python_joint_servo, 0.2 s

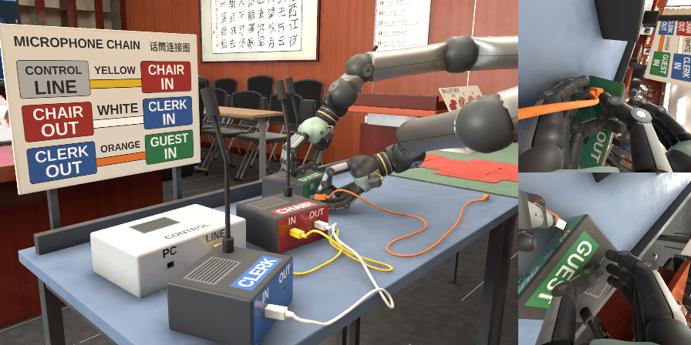R joints 90 7 -101 46 -46 4 99, 805 9 876, 47 34 -82, 68 45 58, 3, tips 0 -10 145, 23 10 147, 0 10 147, -23 10 147. L joints 67 11 -92 78 -33 -86 -47, 721 43 836, 85 34 -39, 36 16 92, 6, tips 0 -1 141, 23 -31 149, 0 -24 150, -23 19 112. Torso joints 660. Base. Camera 496 1141 1135, 33 -92 -22, -94 -33 0
right.servo_j([1.563, 0.115, -1.759, 0.806, -0.811, 0.063, 1.733])
right.gripper.move(0.003)
right.move_thumb(0.000, -0.010, 0.145)
right.move_index(0.023, 0.010, 0.147)
right.move_middle(0.000, 0.010, 0.147)
right.move_ring(-0.023, 0.010, 0.147)
left.servo_j([1.173, 0.190, -1.601, 1.363, -0.569, -1.508, -0.812])
left.gripper.move(0.006)
left.move_thumb(0.000, -0.001, 0.141)
left.move_index(0.023, -0.031, 0.149)
left.move_middle(0.000, -0.024, 0.150)
left.move_ring(-0.023, 0.019, 0.112)
torso.move(0.660)
base.move(0.000, 0.000, 0.000)

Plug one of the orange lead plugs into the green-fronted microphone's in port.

right.servo_j([1.552, 0.105, -1.764, 0.786, -0.807, 0.073, 1.727])
right.gripper.move(0.017)
right.move_thumb(0.000, -0.025, 0.149)
left.servo_j([1.173, 0.189, -1.601, 1.360, -0.569, -1.505, -0.813])
left.gripper.move(0.000)
left.move_thumb(0.000, 0.003, 0.142)
left.move_index(0.023, -0.029, 0.148)
left.move_middle(0.000, -0.009, 0.146)
